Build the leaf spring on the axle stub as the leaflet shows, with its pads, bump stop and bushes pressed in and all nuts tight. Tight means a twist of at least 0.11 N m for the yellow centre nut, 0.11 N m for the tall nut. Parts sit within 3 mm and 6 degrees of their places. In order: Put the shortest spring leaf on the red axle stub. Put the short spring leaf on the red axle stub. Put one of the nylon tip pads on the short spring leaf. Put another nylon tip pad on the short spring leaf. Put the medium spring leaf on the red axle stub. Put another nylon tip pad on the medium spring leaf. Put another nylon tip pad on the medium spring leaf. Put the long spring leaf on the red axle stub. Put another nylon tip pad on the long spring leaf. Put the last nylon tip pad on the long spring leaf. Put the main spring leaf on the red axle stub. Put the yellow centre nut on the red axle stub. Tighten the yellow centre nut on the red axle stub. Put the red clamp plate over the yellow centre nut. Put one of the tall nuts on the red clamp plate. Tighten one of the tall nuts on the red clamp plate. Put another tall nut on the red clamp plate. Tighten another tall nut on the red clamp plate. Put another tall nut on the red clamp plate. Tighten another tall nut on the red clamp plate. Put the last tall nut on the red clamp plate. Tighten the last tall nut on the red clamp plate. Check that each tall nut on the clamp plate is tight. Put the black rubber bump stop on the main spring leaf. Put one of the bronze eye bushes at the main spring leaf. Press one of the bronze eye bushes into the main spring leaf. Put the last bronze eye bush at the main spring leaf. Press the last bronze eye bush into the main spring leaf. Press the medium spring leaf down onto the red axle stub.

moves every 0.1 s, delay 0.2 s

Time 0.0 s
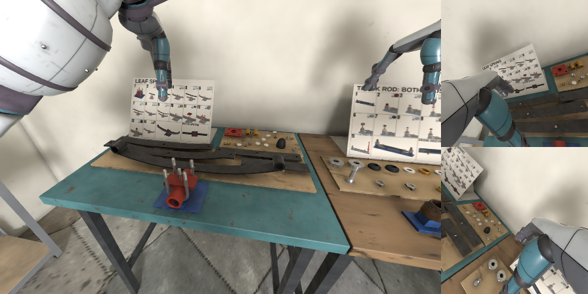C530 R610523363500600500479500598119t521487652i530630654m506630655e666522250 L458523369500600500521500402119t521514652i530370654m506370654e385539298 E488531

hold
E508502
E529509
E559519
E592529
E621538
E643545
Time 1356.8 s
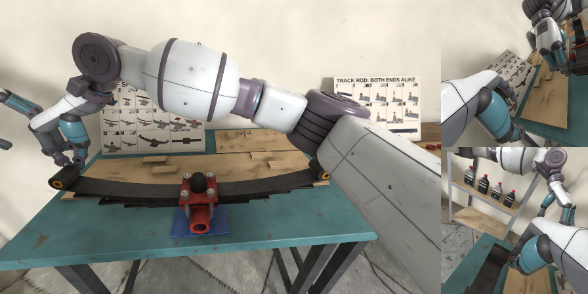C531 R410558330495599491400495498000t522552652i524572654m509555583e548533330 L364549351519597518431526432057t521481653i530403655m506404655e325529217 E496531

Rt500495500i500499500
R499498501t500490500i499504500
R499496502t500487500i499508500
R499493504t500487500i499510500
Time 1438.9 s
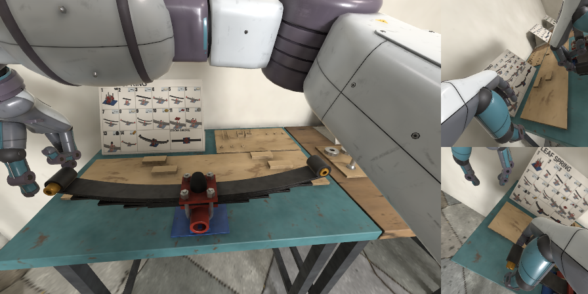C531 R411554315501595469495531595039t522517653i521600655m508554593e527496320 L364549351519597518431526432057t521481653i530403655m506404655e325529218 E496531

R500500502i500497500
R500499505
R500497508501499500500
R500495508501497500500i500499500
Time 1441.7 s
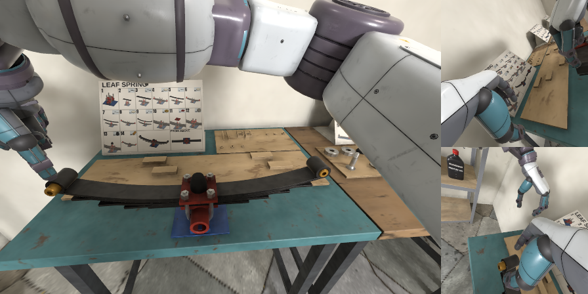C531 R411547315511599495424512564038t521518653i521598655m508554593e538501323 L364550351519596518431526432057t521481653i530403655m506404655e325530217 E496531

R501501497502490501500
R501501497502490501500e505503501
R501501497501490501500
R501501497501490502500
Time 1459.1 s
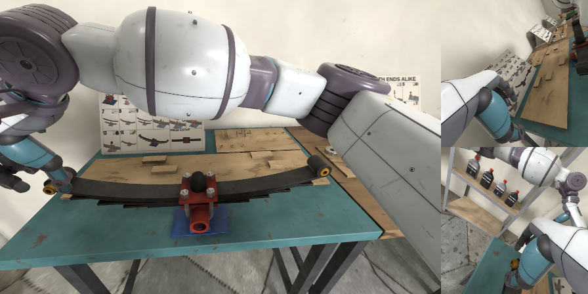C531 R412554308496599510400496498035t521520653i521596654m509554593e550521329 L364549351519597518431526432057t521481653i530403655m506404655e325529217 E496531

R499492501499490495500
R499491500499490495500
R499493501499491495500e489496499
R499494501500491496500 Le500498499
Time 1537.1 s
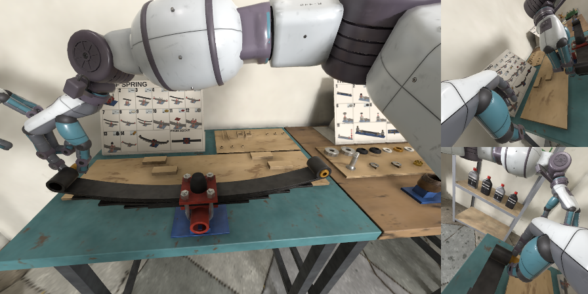C531 R410558327495599491400495495006t521538653i524576655m509554593e550494321 L364550351519597518431526432057t521481653i530403655m506404655e325530217 E496531

Ri502488496m500500496
Rm500500496
Rt501513497m500500496
Rm500500496
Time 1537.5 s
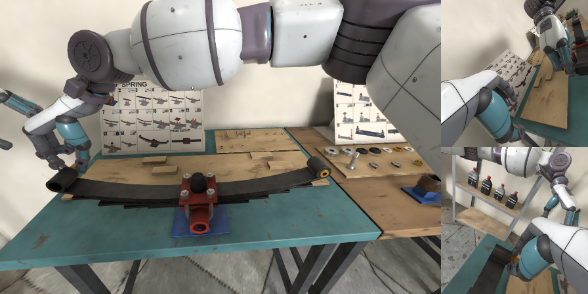C531 R410558327495599491400495495004t521540653i524575655m509554588e550494321 L364550351519597518431526432057t521481653i530403655m506404655e325530217 E496531

hold
Rm500500496
hold
Rm500501497
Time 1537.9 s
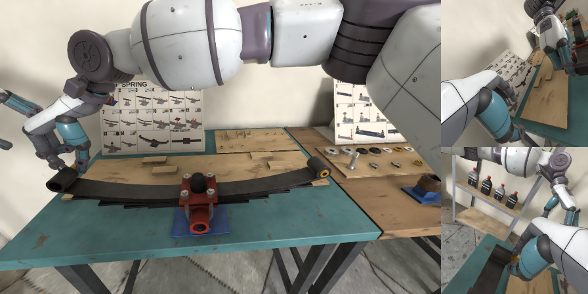C531 R410558327495599491400495495004t521540653i524575655m509554583e550494321 L364550351519597518431526432057t521481653i530403655m506404655e325530217 E496531

hold
R500501502
R500501504m500501498
R499500505
R499500506
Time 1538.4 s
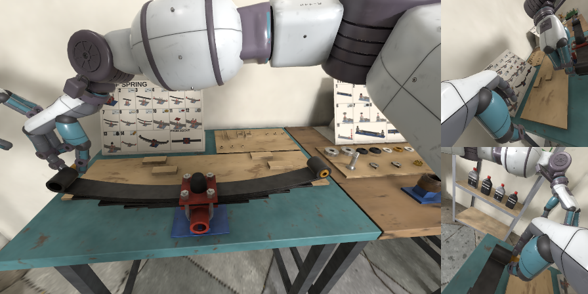C531 R410558328495599491400495495005t521540653i524575655m509555580e550494321 L364550351519597518431526432057t521481653i530403655m506404655e325530218 E496531

R499501507
R499500507
R499500507
R500500506
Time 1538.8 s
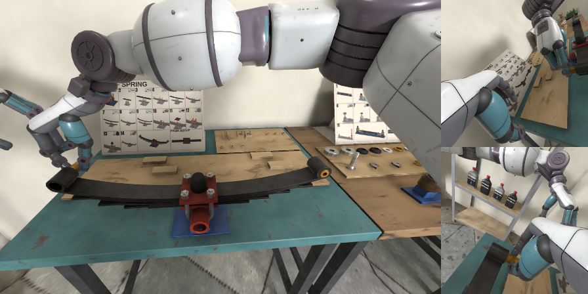C531 R410558330495599491400495495005t521540653i524575655m509556578e550495322 L364550351519597518431526432057t521481653i530403655m506404655e325530217 E496531

R500500504
R500500502
R500500502
hold
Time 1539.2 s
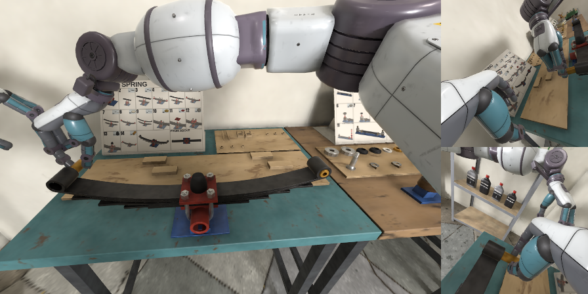C531 R410558333495599491400495495005t521540653i524575655m509556578e549497322 L364550351519597518431526432057t521481653i530403655m506404655e325530217 E496531

hold
hold
R500499501t503513497e499496498
hold
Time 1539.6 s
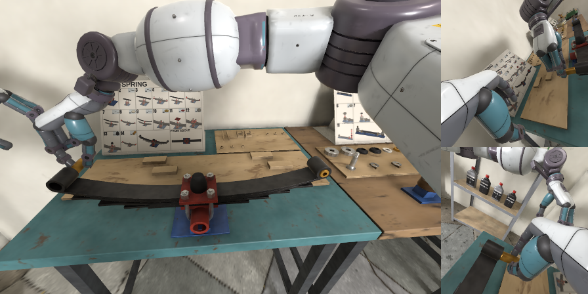C531 R410558333495599491400495495005t521540653i524575655m509556578e549497323 L364550351519597518431526432057t521481653i530403655m506404655e325530217 E496531

R500498501500501500500
R500498501500502500500
R500499501501502500500
R500499500501502500500
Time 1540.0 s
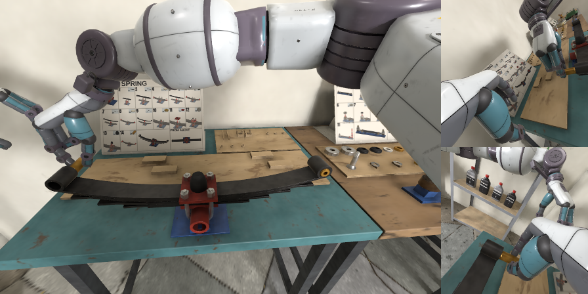C531 R410557333495599491400495495005t521540654i524575655m509556578e549495322 L364549351519597518431526432057t521481653i530403655m506404655e325529217 E496531

R500499500501502500500
R501499501501502500500
hold
R501498500501502500500
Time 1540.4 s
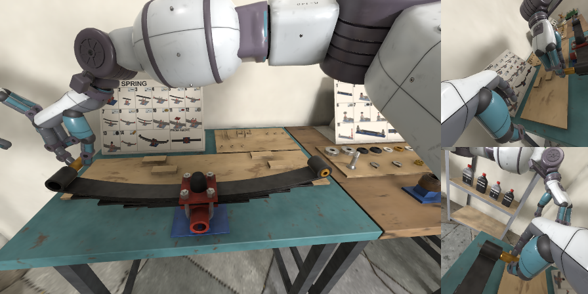C531 R410557334495600492400495498005t521540654i524575655m509556578e549493321 L364549351519597518431526432057t521481653i530403655m506404655e325529217 E496531

R501498500
R501498500501502500500
hold
hold
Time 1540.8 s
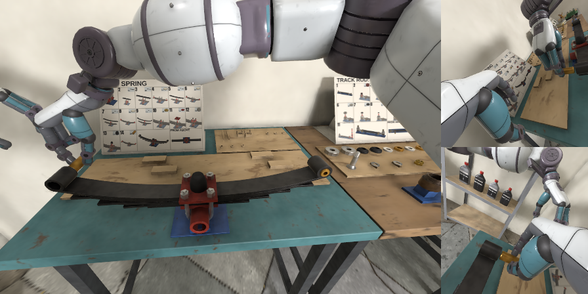C531 R410556334495600494400495501005t521540654i524575655m509556578e550491320 L364549351519597518431526432057t521481653i530403655m506404655e325529217 E496531

hold
R500499500499499500500
R500499499499498500500
R500500499
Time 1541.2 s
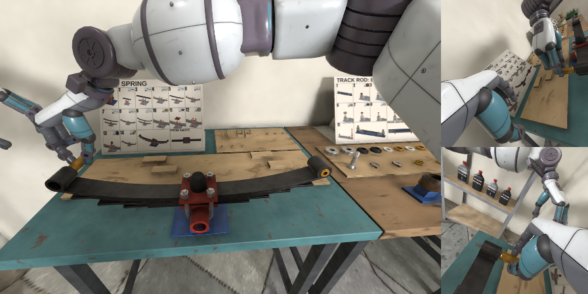C531 R410556334495600494400495502005t521540654i524575655m509556578e550490320 L364549351519597518431526432057t521481653i530403655m506404655e325529217 E496531

R500500498
R500500498
hold
hold
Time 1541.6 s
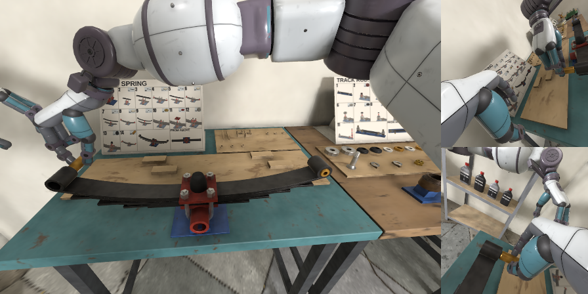C531 R410556333495600493400495500005t521540654i524575655m509556578e550492320 L364549351519597518431526432057t521481653i530403655m506404655e325529217 E496531

hold
R500500499
R500500498
R500499498
R500499498
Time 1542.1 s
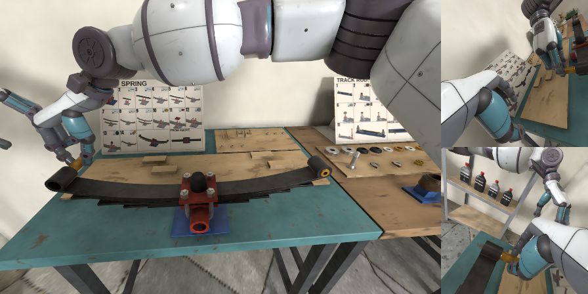C531 R410557333495600493400495500005t521540654i524575655m509556578e550491320 L364549351519597518431526432057t521481653i530403655m506404655e325529217 E496531

hold
R501500499
R501499499
R500499499
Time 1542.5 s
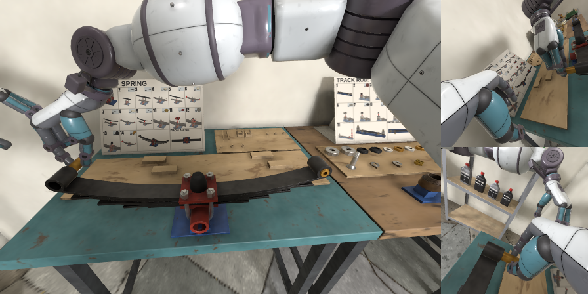C531 R410556332495600493400495500005t521540654i524575655m509556578e550491320 L364549351519597518431526432057t521481653i530403655m506404655e325529217 E496531

R500499499
hold
hold
hold
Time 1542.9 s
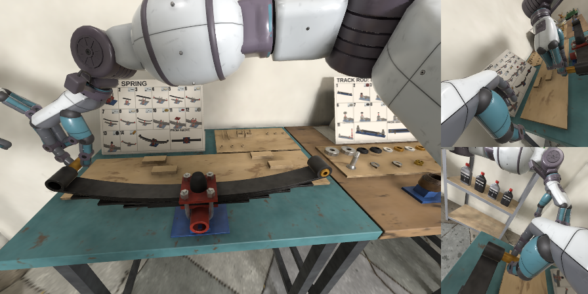C531 R411556332495600493400495500005t521540654i524575655m509556578e550491320 L364549351519597518431526432057t521481653i530403655m506404655e325529217 E496531

hold
hold
R500500498
R500500497
R500500497
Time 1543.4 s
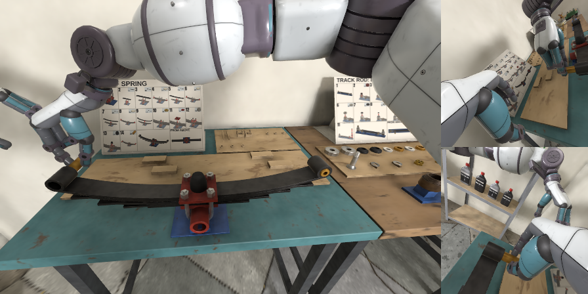C531 R411556332495600493400495500005t522540654i524575655m509556578e550491320 L364549351519597518431526432057t521481653i530403655m506404655e325529217 E496531

R500500498
R500500498
R500500498
R500500497
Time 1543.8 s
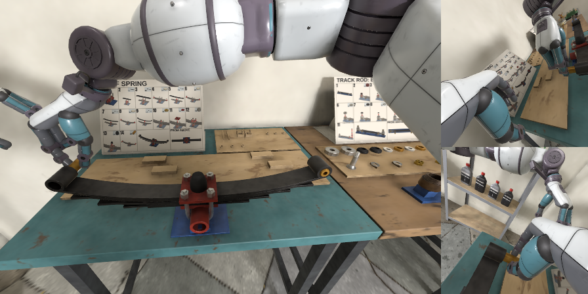C531 R411556331495600493400495500005t522540654i524575655m509556578e550491320 L364549351519597518431526432057t521481653i530403655m506404655e325529217 E496531

hold
R501500499
hold
hold
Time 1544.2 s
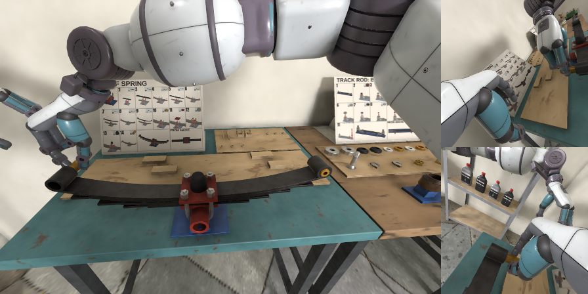C531 R411557330495600493400495500005t522540654i524575655m509556578e551490320 L364549351519597518431526432057t521481653i530403655m506404655e325529217 E496531

hold
R500499499
R500499498
R500499497e500497499
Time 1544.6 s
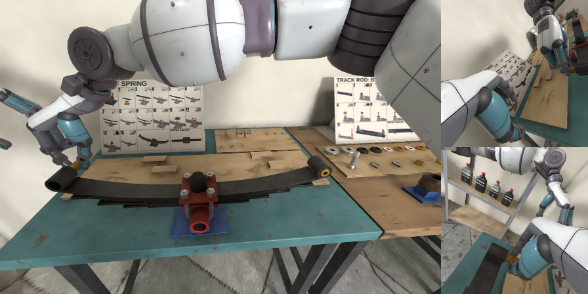C531 R411557330495600493400495500005t522540654i524575655m509556578e551490320 L364549351519597518431526432057t521481653i530403655m506404655e325529217 E496531

R500500497t502513496i502489497
R500500497
R501500497e502506503
R501499497
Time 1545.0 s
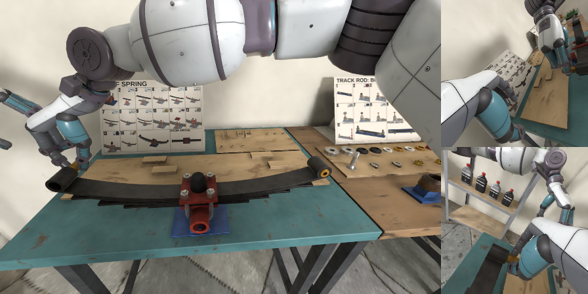C531 R411557329495600493400495500005t522540654i524575655m509556578e551490320 L364549351519596518431526432057t521481653i530403655m506404655e325530217 E496531

R501500497e503509504
hold
hold
hold
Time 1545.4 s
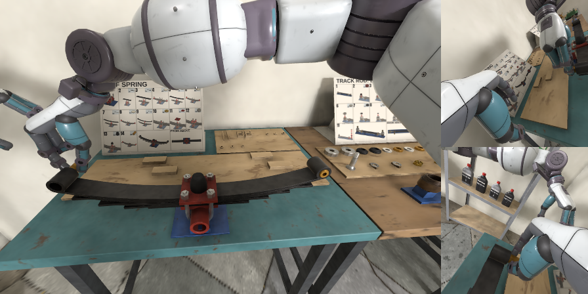C531 R411557328495600493400495500004t522541653i524576655m509556578e552493321 L364550351519597518431526432057t521481653i530403655m506404655e325530217 E496531

hold
R500499500
hold
R500499499
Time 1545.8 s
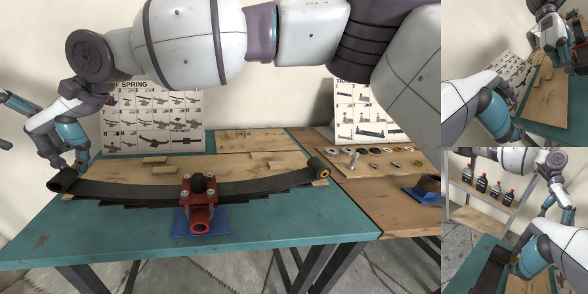C531 R411557328495600493400495500004t522541653i524576655m509556578e552493321 L364550351519597518431526432057t521481653i530403655m506404655e325530217 E496531

R500499499
hold
Rt500510497i501489497
Rt500507498i500493498
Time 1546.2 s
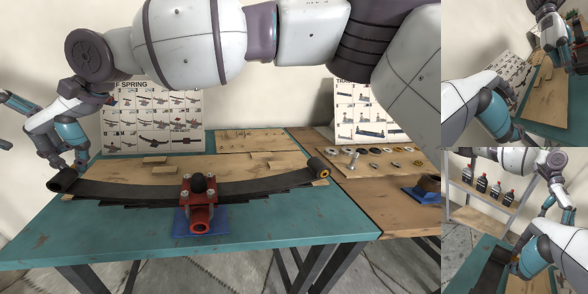C531 R411557327495600493400495500001t522543653i525574655m509556578e552493321 L364550351519597518431526432057t521481653i530403655m506404655e325530217 E496531

Rt500505499i500495499m499500501
R500505500t499494501i498506501m499499504
R500502500t499472503i497528503m499498509
R500499501t499457501i496537502m499500510
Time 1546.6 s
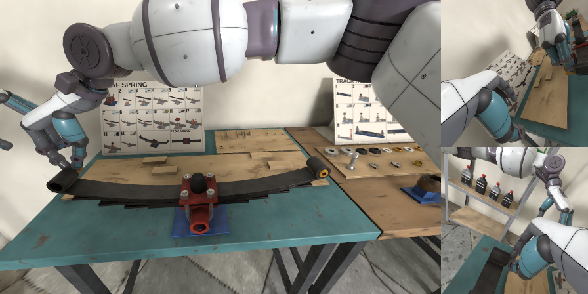C531 R411555328494600493400494500000t523546652i526570654m510556578e552493321 L364550351519597518431526432057t521481653i530403655m506404655e325530218 E496531

R499494501500499500500t499463500i497532500m500502507
R500492501i499521498m500500507
R501493500t500492499
R500494500e500494497
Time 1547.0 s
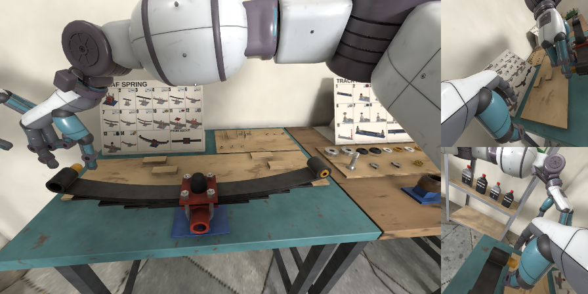C531 R411554328495600493400495500049t522509654i522604656m509555588e552493321 L364550351519597518431526432057t521481653i530403655m506404655e325530217 E496531

R499496500
hold
R500499500
hold
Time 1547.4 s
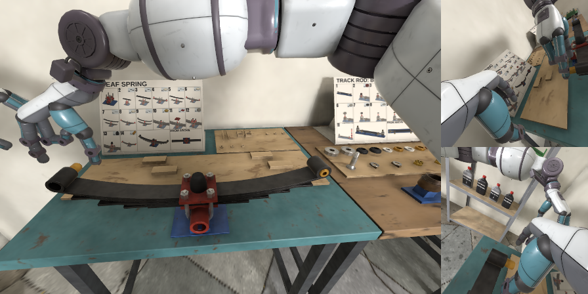C531 R411551328495600493400495499062t521502653i522614655m509554593e552491320 L364549351519597518431526432057t521481653i530403655m506404655e325530217 E496531

hold
R500500499500502500500
R500501499500503500500
R500500499500505500500e501495498
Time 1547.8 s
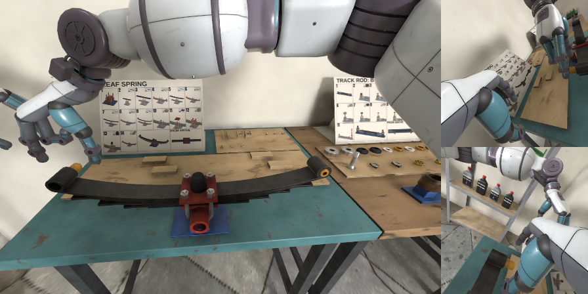C531 R411551328495600493400495499062t521502653i522614655m509554593e552491320 L364549351519597518431526432057t521481653i530403655m506404655e325530217 E496531

R500500499500507500500e502495498
R500500499501509499500e502495497
R500501499501510499500e502495498
R500500498500511499500e502496498
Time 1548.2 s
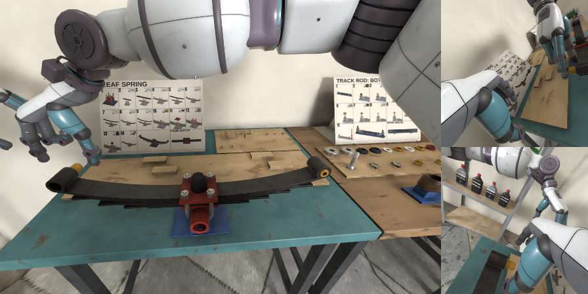C531 R411551327494600493400495507062t521502653i522614655m509554593e552489319 L364549351519596518431526432057t521481653i530403655m506404655e325530217 E496531

R500499498500512500500e502495498
R500501497501512500500e501498499
R499499497501512500500e499498499
R499500497500512499500e498500500
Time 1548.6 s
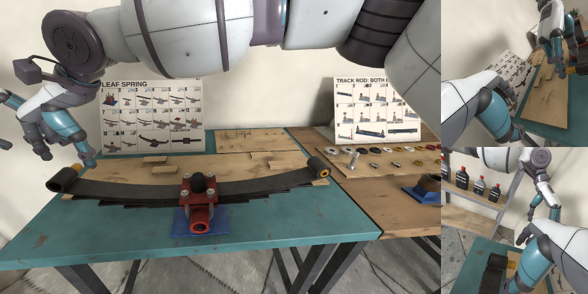C531 R411552327495600494403496523062t522502653i522614655m509554593e553487318 L364550351519597518431526432057t521481653i530403655m506404655e325530218 E496531

R500500498500511499500e498502501
R500500499501511499500e498504502
R500501498501512499500e497506503
R500500498501512499500e496507503
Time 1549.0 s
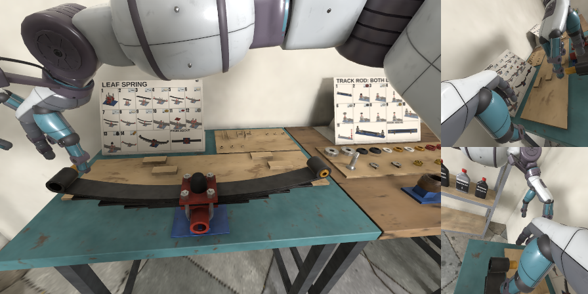C531 R411551326495600496408497539062t522502653i522614655m509554593e553488318 L364550351519596518431526432057t521481653i530403655m506404655e325530217 E496531

R500501498500512499500e495509504
R500502498500511499500e494509504
R499501498501511499500
R499500498501512499500
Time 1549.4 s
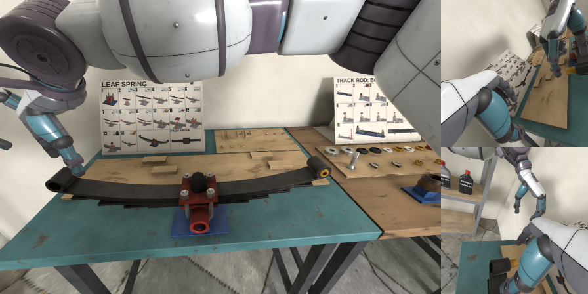C531 R411551325495600497416498555062t522502653i522614655m509554593e551491320 L364549351519597518431526432057t521481653i530403655m506404655e325530218 E496531

R500499498501512499500
R500500498500512499500e491500500
R500501498500511499500e490509504
R500501499500511498500
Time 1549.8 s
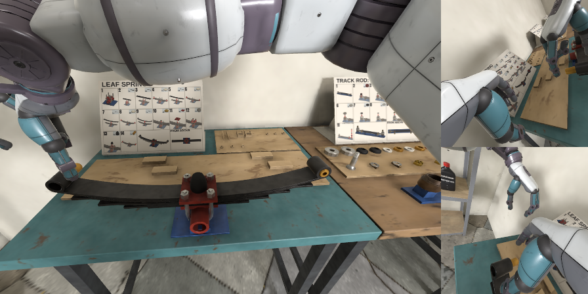C531 R411552325496600498427498568062t522502653i522614655m509554593e548489319 L364549351519597518431526432057t521481653i530403655m506404655e325530218 E496531

R500501499501512498500
R499500498501512499500
R499501497500512499500
R500501499500512499500e487503500
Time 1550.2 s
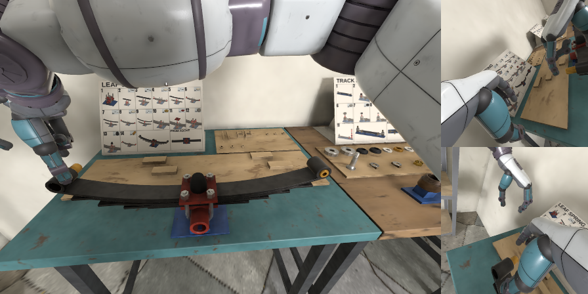C531 R411552324497600499440499580062t522502653i522614655m509554593e544489319 L364550351519597518431526432057t521481653i530403655m506404655e325530217 E496531

R500501499500511499500e487511504
R500502499500511498500
R500501499501512498500
R499501498501512498500
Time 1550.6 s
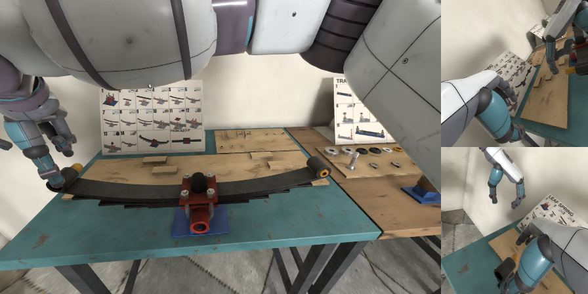C531 R411552323498600499454500589062t522502653i522614655m509554593e539490319 L364550351519597518431526432057t521481653i530403655m506404655e325530218 E496531

R499500498501511499500
R500502499500511499500
R500504500500512500500
R500505500500512500500e487508501
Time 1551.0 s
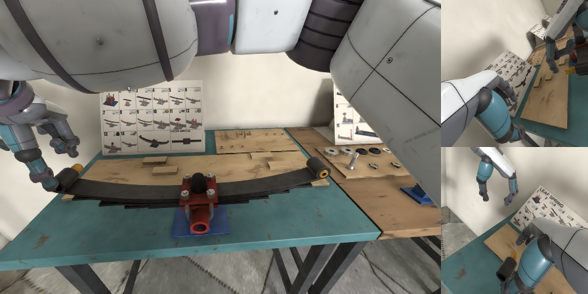C531 R411553323499600500470500595062t522502653i522614655m509554593e533489318 L364550351519597518431526432057t521481653i530403655m506404655e325530218 E496531

R499505500500511499500e487516504
R500506499500510499500
R500505499501508500500
R501504499501505500500
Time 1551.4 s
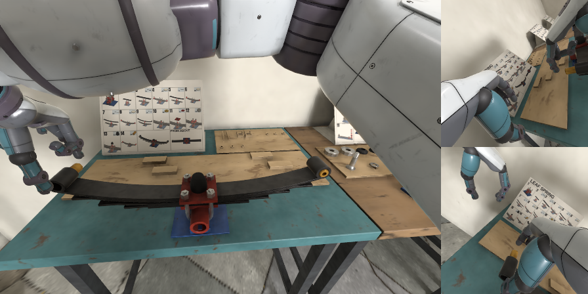C531 R411554323499600499487500599062t522502653i522614655m509554593e528491318 L364549351519597518431526432057t521481653i530403655m506404655e325530218 E496531

R501505499500503499500
R500506500
R499506500
R499504500
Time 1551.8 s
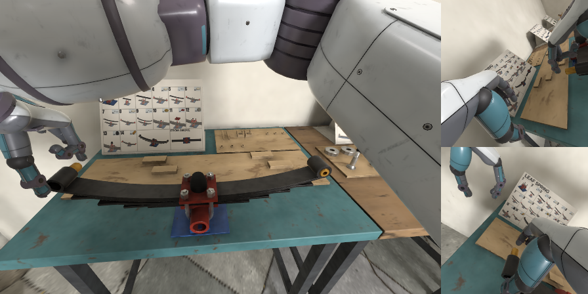C531 R411556322500600500495500600062t522502653i522614655m509554593e525491318 L364549351519596518431526432057t521481653i530403655m506404655e325530218 E496531

hold
hold
R500500499
R500501498
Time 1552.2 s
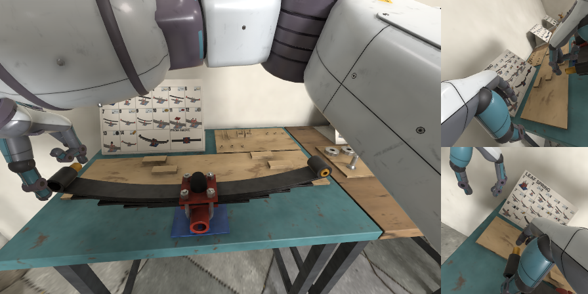C531 R411558322500600500496500600062t522502653i522614655m509554593e525492318 L364549351519597518431526432057t521481653i530403655m506404655e325530217 E496531

R500501496
R501500495
R501500496
R501500497
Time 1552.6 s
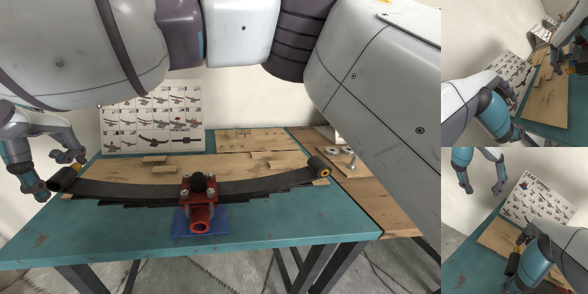C531 R411558321500600500496500600062t522502653i522614655m509554593e525492318 L364549351519597518431526432057t521481653i530403655m506404655e325529217 E496531

hold
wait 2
R499500499
R499499498
R500499497
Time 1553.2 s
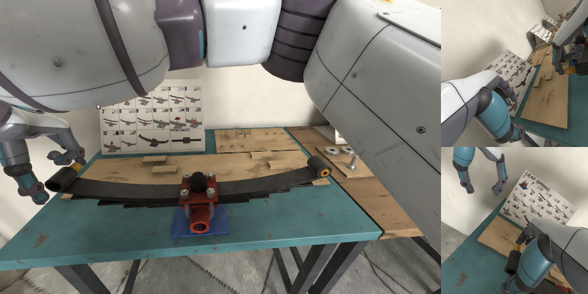C531 R411558320500600500496500600062t522502653i522614655m509554593e525492318 L364549351519597518431526432057t521481653i530403655m506404655e325529217 E496531

R501499497
R501500497
R501500498
R501500497
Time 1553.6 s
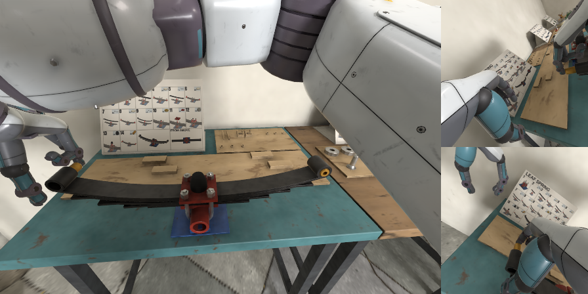C531 R411558319500600500496500600062t522502653i522615654m509554593e524492318 L364549351519597518431526432057t521481653i530403655m506404655e325530217 E496531

Ri500499500
R500499497
R500499497
R500500497
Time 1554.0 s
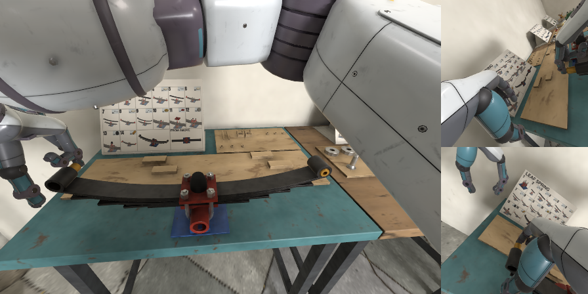C531 R411557318500600500496500600062t522501653i522615654m509554593e524492318 L364549351519597518431526432057t521481653i530403655m506404655e325529217 E496531

hold
hold
hold
R500500499
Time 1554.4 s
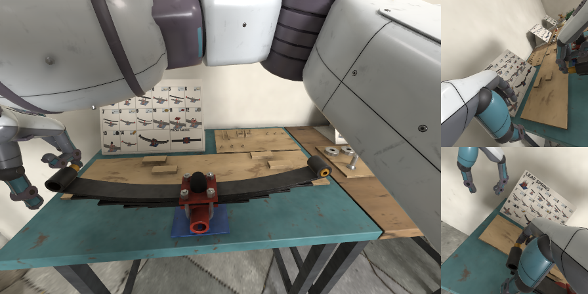C531 R411557317500600500496500600062t521501653i522614654m509554593e524492317 L364549351519597518431526432057t521481653i530403655m506404655e325530217 E496531

R500500498
R501500497
R501500497
R500500497
